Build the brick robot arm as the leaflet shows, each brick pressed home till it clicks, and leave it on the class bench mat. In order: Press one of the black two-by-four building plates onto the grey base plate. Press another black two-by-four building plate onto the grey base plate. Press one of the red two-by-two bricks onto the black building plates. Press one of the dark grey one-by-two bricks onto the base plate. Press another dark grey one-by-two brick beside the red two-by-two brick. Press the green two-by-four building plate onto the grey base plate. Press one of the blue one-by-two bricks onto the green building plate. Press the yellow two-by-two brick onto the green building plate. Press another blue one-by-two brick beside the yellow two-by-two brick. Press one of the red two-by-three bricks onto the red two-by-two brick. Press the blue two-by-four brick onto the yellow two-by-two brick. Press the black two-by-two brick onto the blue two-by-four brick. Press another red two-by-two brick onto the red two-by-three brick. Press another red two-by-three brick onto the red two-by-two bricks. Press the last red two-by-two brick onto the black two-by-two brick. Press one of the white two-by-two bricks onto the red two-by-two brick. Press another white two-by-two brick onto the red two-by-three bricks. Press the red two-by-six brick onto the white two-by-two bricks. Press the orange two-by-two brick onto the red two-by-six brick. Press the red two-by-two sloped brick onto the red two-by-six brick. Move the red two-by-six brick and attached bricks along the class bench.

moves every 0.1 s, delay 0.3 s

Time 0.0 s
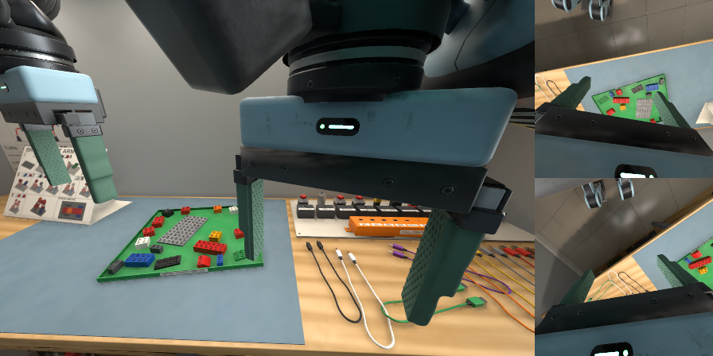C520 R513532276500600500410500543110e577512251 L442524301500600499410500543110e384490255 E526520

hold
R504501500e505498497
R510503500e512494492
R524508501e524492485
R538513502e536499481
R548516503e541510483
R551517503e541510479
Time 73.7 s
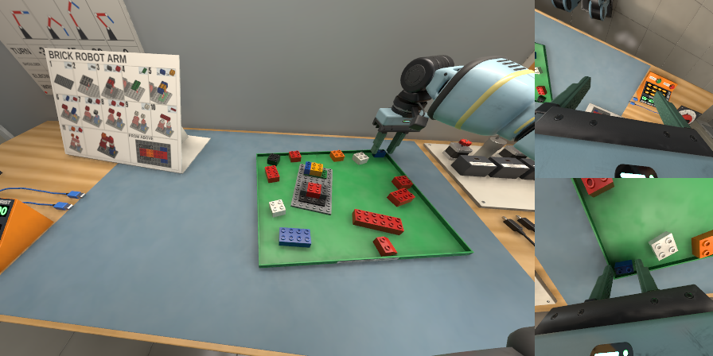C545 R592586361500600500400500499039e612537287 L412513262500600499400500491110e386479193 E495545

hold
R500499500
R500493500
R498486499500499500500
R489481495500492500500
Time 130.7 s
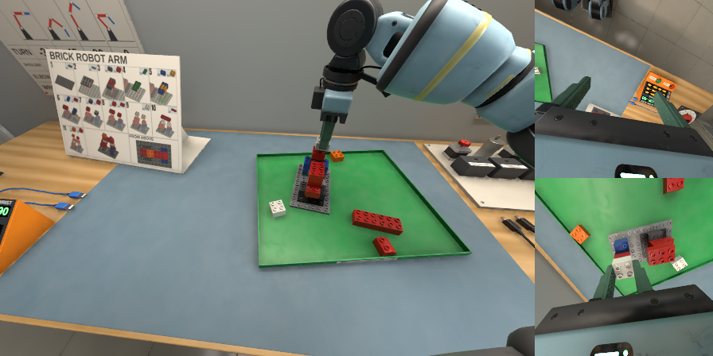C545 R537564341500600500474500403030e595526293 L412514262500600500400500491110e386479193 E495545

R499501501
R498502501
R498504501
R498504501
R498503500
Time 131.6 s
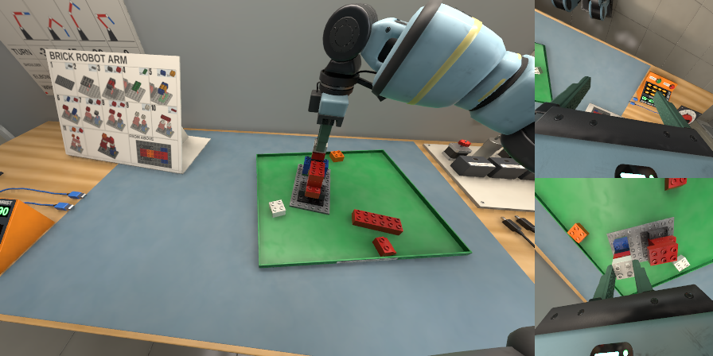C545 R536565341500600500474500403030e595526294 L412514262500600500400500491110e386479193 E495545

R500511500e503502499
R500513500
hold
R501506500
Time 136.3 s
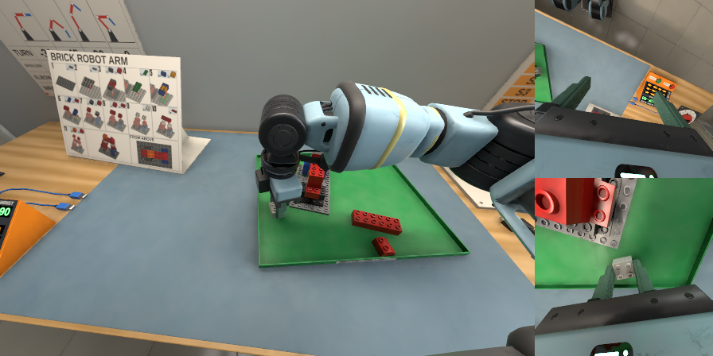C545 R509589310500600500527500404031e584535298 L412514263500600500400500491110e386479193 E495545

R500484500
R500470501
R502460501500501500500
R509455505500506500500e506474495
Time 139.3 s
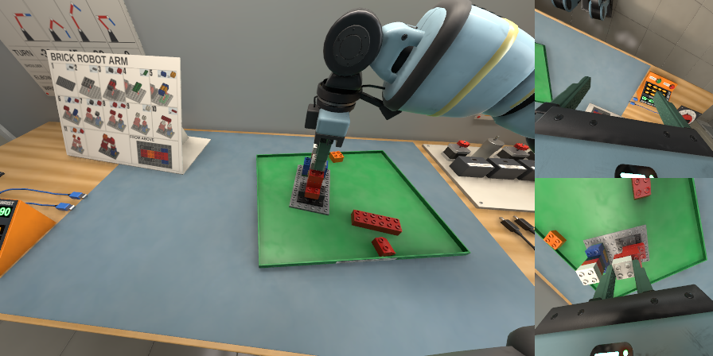C545 R532566326500600500474500403030e599525292 L412514263500600500400500491110e386479193 E495545

R500512500
hold
R500506500
R500501500
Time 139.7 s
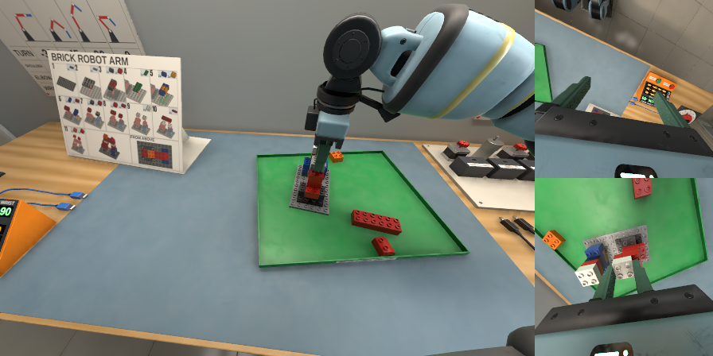C545 R532567326500600500474500403030e600526292 L412515263500600500400500491110e386479193 E495545

R500500500
hold
hold
R500500500500500500510
R500500500500500500507
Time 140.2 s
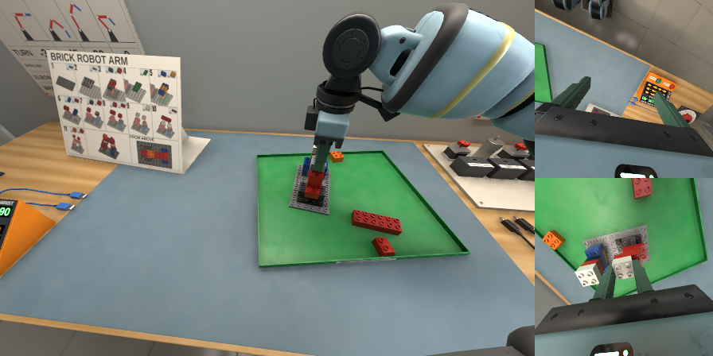C545 R532567326500600500474500403030e600525292 L412514263500600499400500491110e386479193 E495545

hold
hold
R500496500
R500489500
R502479499
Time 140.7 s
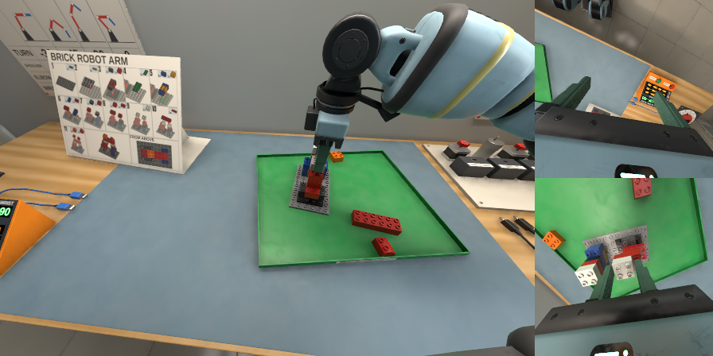C545 R532567326500600500474500403037e600525292 L412514263500600500400500491110e386479193 E495545

R505471496e502484495
R512473490500500500504
R523485482
R531496477
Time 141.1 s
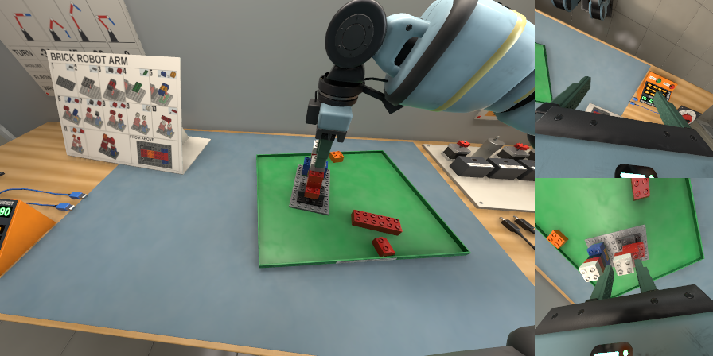C545 R532561325500600500474500403037e600521291 L412514263500600499400500491110e386479193 E495545

R534500474500501500500
R535504472
R535510472e537508474
R534522474e535512473
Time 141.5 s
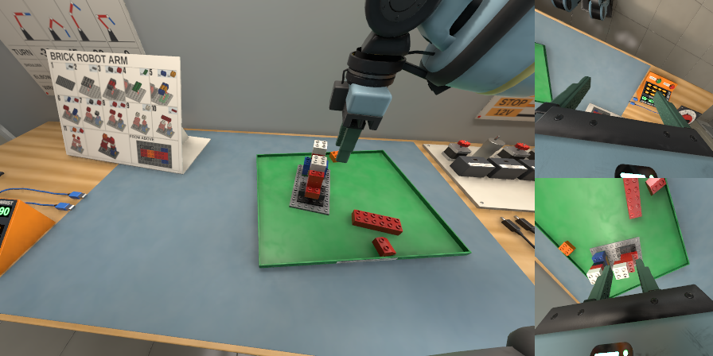C545 R543554317500600501474500403041e612521284 L412514262500600500400500491110e386479193 E495545

R532535476e532519473
R525544482e527523477
R514546490499501500500e516521485
R505539496e509515492
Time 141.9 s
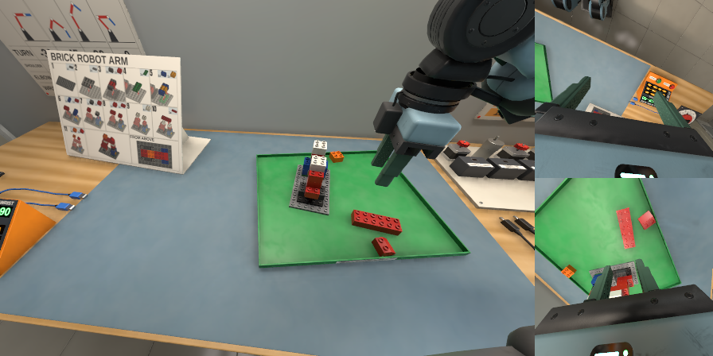C545 R558562305500600501473501404041e627527272 L412515263500600500400500491110e386480193 E495545

R501528498
R500516500
R500507500
R500503500
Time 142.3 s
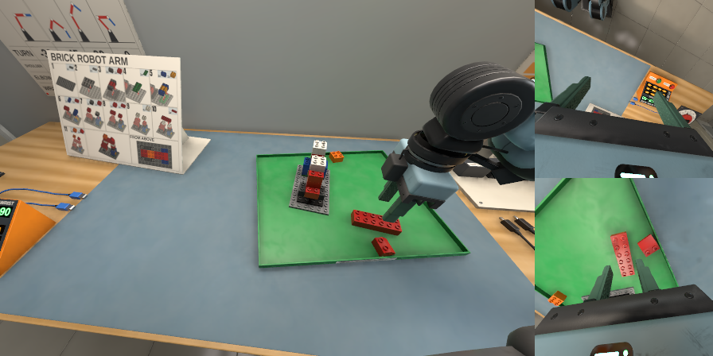C545 R563580301500600500473500404041e632534268 L412515263500600500400500491110e386479193 E495545

hold
R500501500
hold
hold
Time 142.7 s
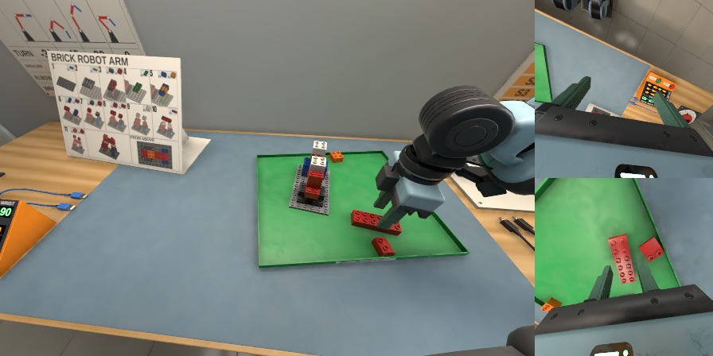C545 R563583301500600500473500404041e632535268 L412515263500600500400500491110e386479193 E495545

hold
R500503500
R501508501
R501512501
R500513500
R499510500
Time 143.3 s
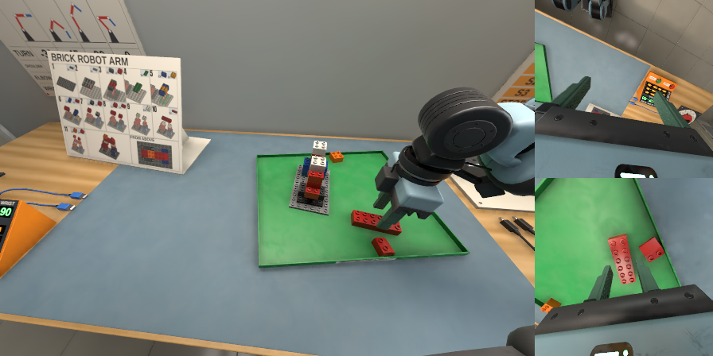C545 R563584301500600500473500404041e633536268 L412515263500600500400500491110e386479193 E495545

R500506500500500500460
hold
hold
hold
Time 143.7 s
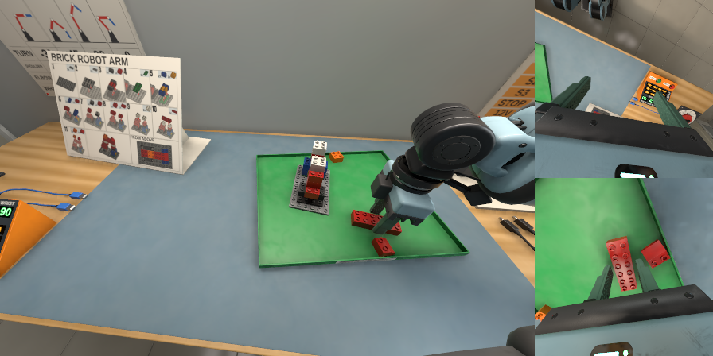C545 R563589301500600500473500404041e633538268 L412515263500600500400500491110e386479193 E495545

R500499501
R498492503500503500500
R494483506500508500500
R488471512500518500500
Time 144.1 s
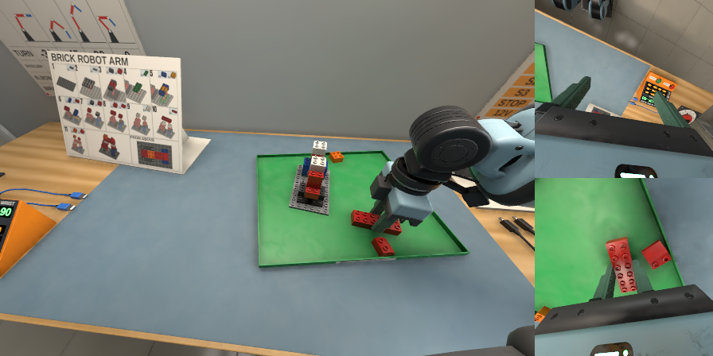C545 R563589301500600500473500404030e633538268 L412515263500600500400500491110e386479193 E495545

R482460519500528500500e479479521
R478455523500533500500e475475523
R477454524500535500500e471474522
R477459524500535500500e470475520
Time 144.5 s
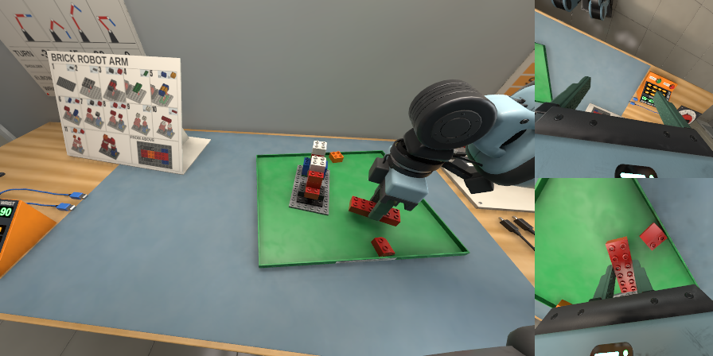C545 R559577307500600500449500414030e627532273 L412515263500600499400500491110e386479193 E495545

R477466524500535500500
R476479525501536500500
R476492524501536500500
R477499524500535500500
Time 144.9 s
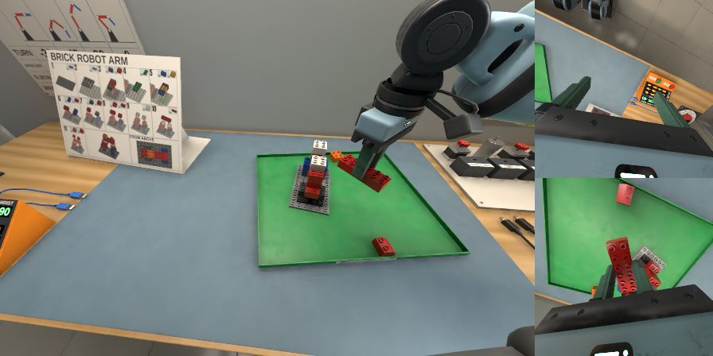C545 R549559317500600499412500452030e615521282 L412514262500600499400500491110e386479193 E495545

R478500524500534501500e474493512
R481501520501530500500e478494509
R485501516501523500500e482496507
R492502510501513500500e490499504
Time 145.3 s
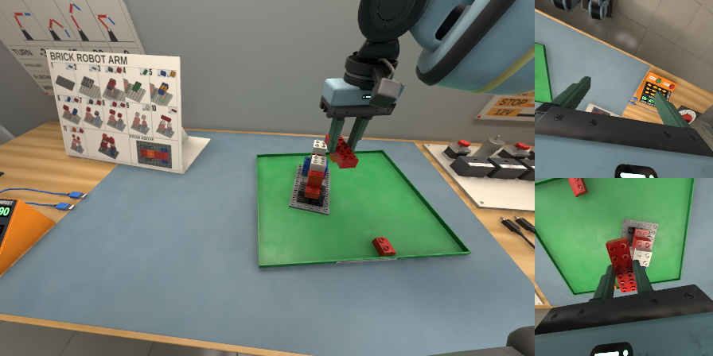C545 R538557328500600499400500503030e602518289 L412514262500600500400500491110e386479193 E495545

R497502505e497500501
R500503501500501500500e502501499
R500504500
R500504500
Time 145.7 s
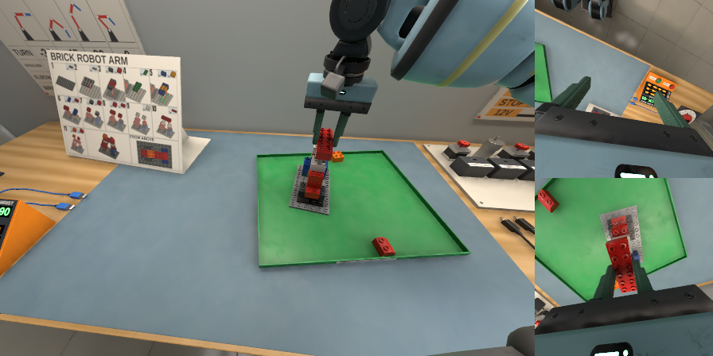C545 R534558333500600500403500525030e597517291 L412514262500600499400500491110e386479193 E495545

hold
R500501500
hold
R500501500
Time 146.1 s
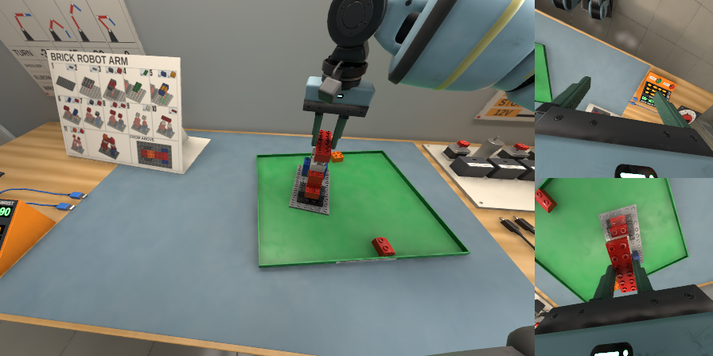C545 R534559333501600500403501526030e597518291 L412514263500600499400500491110e386479193 E495545

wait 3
R499501500
R497502501
R498503502
R500503502
R500503501
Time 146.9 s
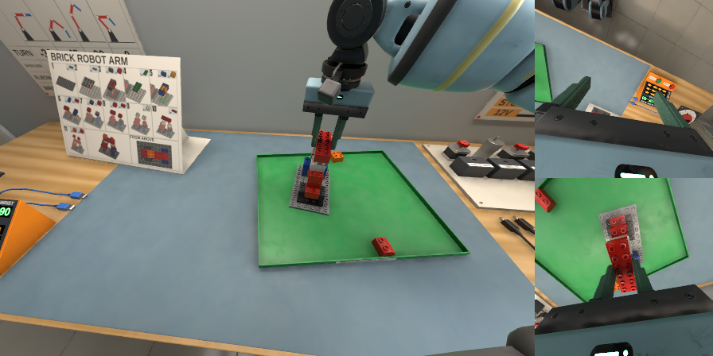C545 R534560333500600500403500526030e597518291 L412514263500600500400500491110e386479193 E495545

R500502501
hold
R501502500
R501509500
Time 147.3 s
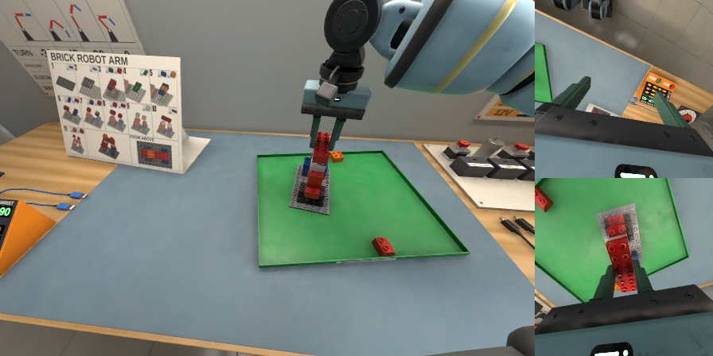C545 R534561333500600500403500526030e597519292 L412514263500600500400500491110e386479193 E495545

R500515500
R500518500
hold
R500511500
R501504500
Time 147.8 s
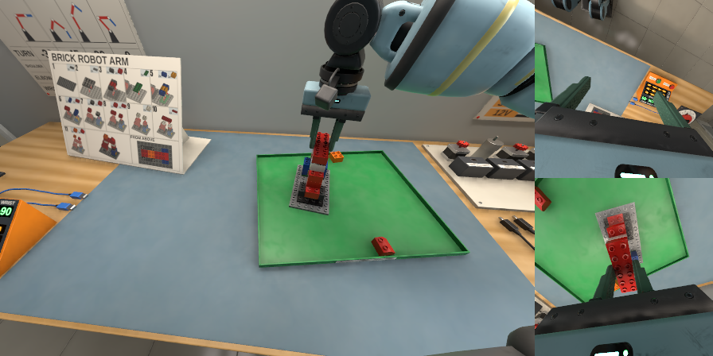C545 R534561334500600502403500526031e597519292 L412515263500600500400500491110e386480194 E495545

R500502500
R500502500499500501500
hold
hold
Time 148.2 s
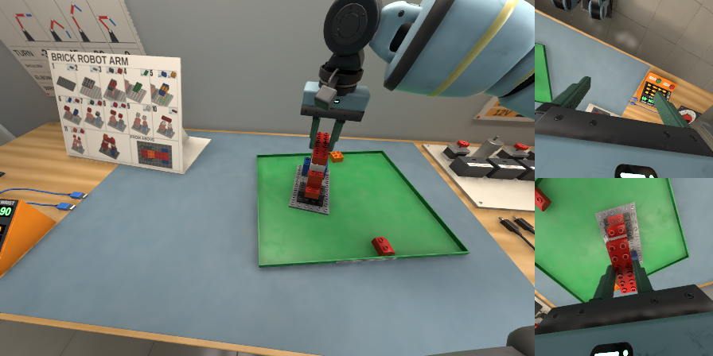C545 R534561333501600501403500526031e597519292 L412515263500600499400500491110e386479193 E495545

R500500500
R500498500499499500500
hold
R500498500
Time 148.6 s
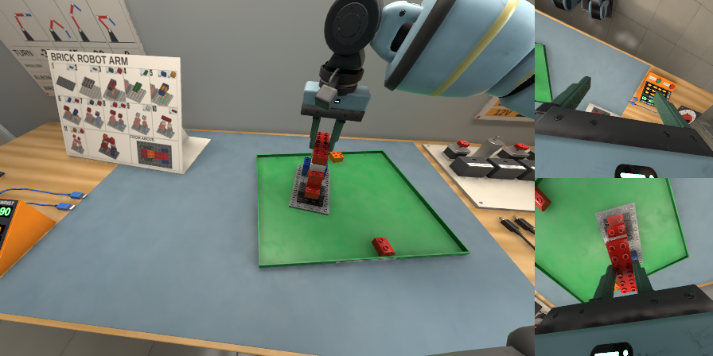C545 R534561333500600501403500526030e597519291 L412514263500600500400500491110e386479193 E495545

R500500500
R500502500
hold
R500502501
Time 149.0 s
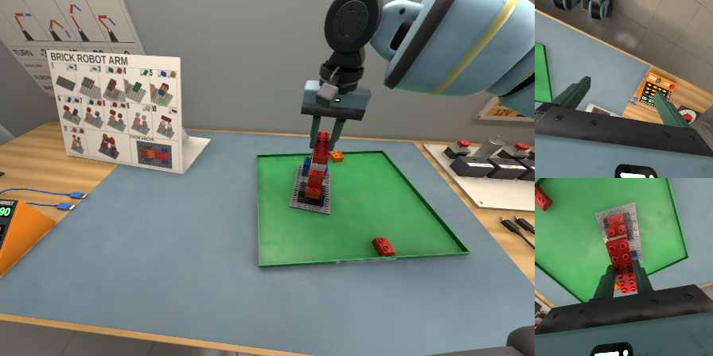C545 R534561333500600500403500525030e597519292 L412514263500600500400500491110e386479193 E495545

R501502501
R501502500
R501502499
R500503499
R500510499
R500516500e501505501
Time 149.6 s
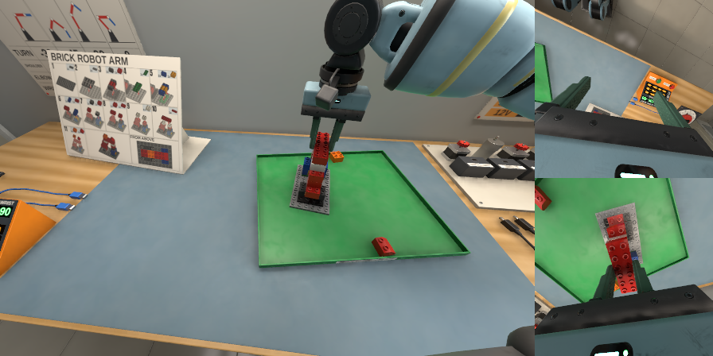C545 R534561333500600501403500525030e597520291 L412514263500600500400500491110e386479193 E495545

R500518500499500500500e501505501
hold
R500509500
R500503500
R500501500
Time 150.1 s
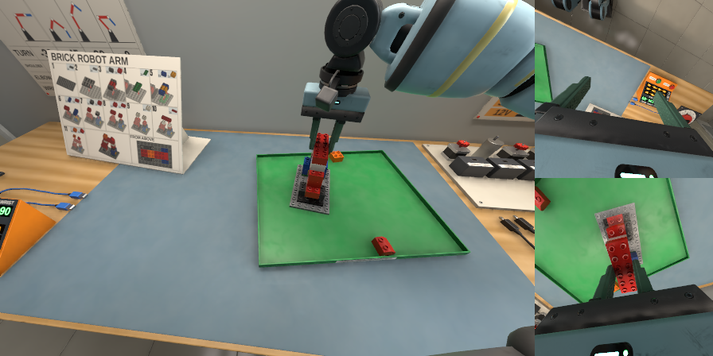C545 R534562334500600501403500525031e597519292 L412514262500600500400500491110e386479194 E495545

hold
hold
R500501500499500500510
R500501500499500500507
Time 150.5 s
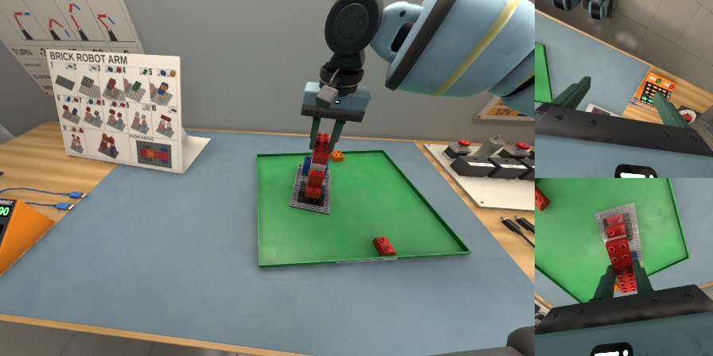C545 R534562333500600501403500525030e597519291 L412514262500600500400500491110e386479193 E495545

hold
hold
R500496499
R500489499
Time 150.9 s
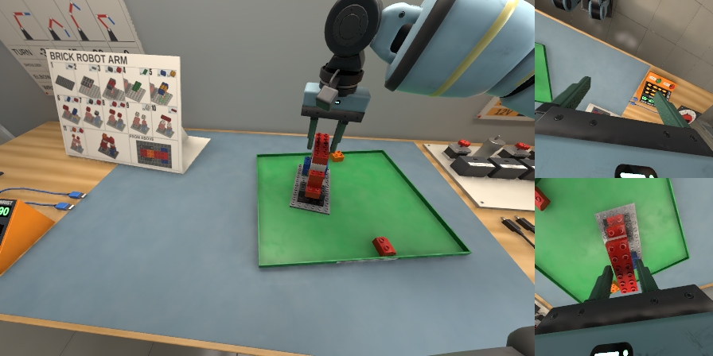C545 R534562333500600500403500525037e597519291 L412514262500600500400500491110e386479193 E495545

R501481501500499500500
R504478504500498500500
R510482511500495500504
R518491520500491500500
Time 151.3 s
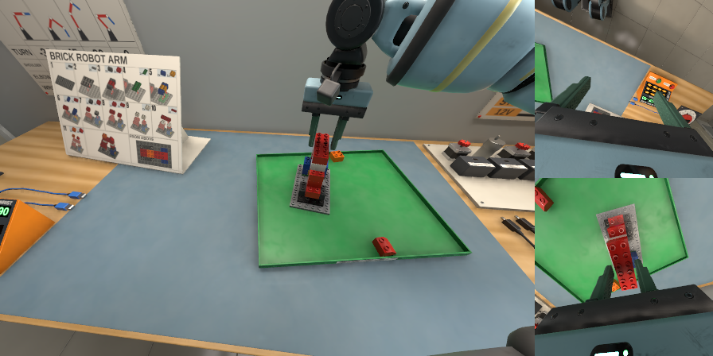C545 R534558333500600500403500525037e596517291 L412514262500600500400500491110e386479193 E495545

R525498527500487500500e501500500
R529501531500485500500
R530505533501485500500
R530514533501485499500
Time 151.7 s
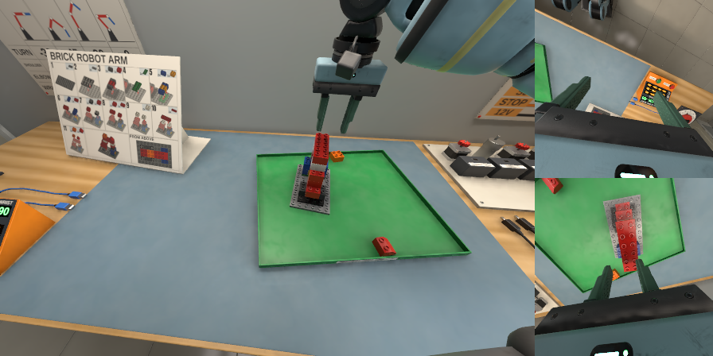C545 R541553341500600499401500512041e596516291 L412514262500600500400500491110e386479193 E495545

R527526530501486499500
R523538526500488500500
R517545519500492500500e501520505
R509546510501496500500e505520503
